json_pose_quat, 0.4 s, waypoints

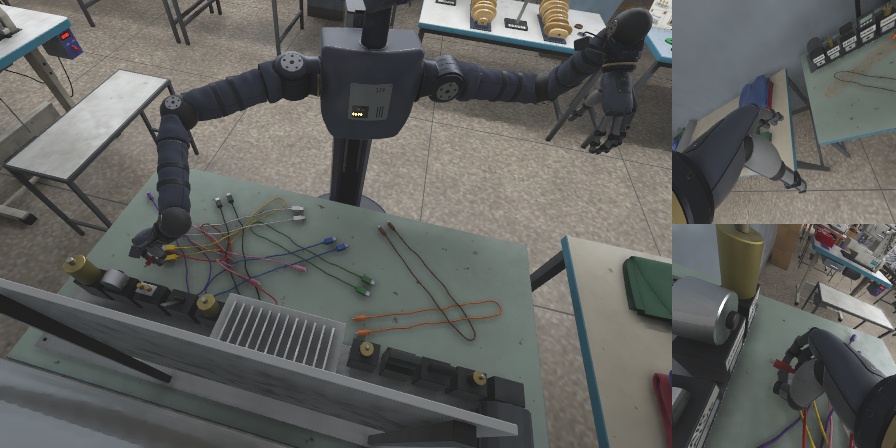R 499 -629 31, 22 -13 -97, -49 -87 0, 2, tips 18 34 106, 19 57 107, 7 45 63, -10 43 56, -22 42 51. L 354 497 376, 0 0 -100, -100 0 0, 96, tips 15 12 123, 21 -106 124, 4 -106 125, -13 -107 122, -28 -104 102. Base. Camera 954 -179 862, -57 8 -82, 6 100 5
{"right": {"position": [0.499, -0.629, 0.031], "rotation": [0.035, 0.959, -0.251, 0.126], "gripper": 0.002, "thumb": [0.018, 0.034, 0.106], "index": [0.019, 0.057, 0.107], "middle": [0.007, 0.045, 0.063], "ring": [-0.010, 0.043, 0.056], "little": [-0.022, 0.042, 0.051]}, "left": {"position": [0.354, 0.497, 0.376], "rotation": [0.000, 0.707, -0.707, 0.000], "gripper": 0.096, "thumb": [0.015, 0.012, 0.123], "index": [0.021, -0.106, 0.124], "middle": [0.004, -0.106, 0.125], "ring": [-0.013, -0.107, 0.122], "little": [-0.028, -0.104, 0.102]}, "base": [0.000, 0.000, 0.000]}

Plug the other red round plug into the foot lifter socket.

{"right": {"position": [0.497, -0.639, 0.030], "rotation": [0.034, 0.960, -0.248, 0.126], "gripper": 0.000, "thumb": [0.019, 0.043, 0.102], "index": [0.020, 0.049, 0.103], "middle": [0.007, 0.045, 0.062], "little": [-0.022, 0.042, 0.050]}}
